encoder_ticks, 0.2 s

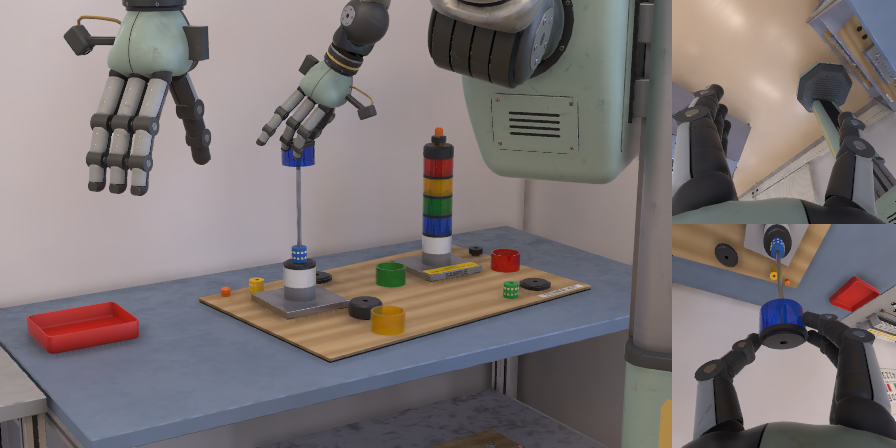R joints 107 65 -102 125 -74 -21 64, 551 -304 295, 52 -3 -85, 9 100 2, 50, tips 0 -35 145, 23 28 146, 0 33 146, -23 78 145. L joints 14 130 -6 127 -72 37 -144, 338 446 405, 0 0 -100, 0 -100 0, 126, tips 0 76 145, 23 -74 147, 0 -74 147, -23 -74 147. Torso joints 795. Base. Camera -246 1357 608, 39 -89 -24, -92 -40 0
3261,2786,885,3476,1211,1813,2771,50,0,-35,145,23,28,146,0,33,146,-23,78,145,2206,3525,1985,3496,1225,2465,411,126,0,76,145,23,-74,147,0,-74,147,-23,-74,147,795,0,0,2048

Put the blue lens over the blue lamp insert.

3257,2783,884,3475,1213,1809,2772,35,0,-25,143,23,20,145,0,24,145,-23,78,145,2207,3525,1985,3496,1225,2465,411,126,0,76,145,23,-74,147,0,-74,147,-23,-74,147,795,0,0,2048
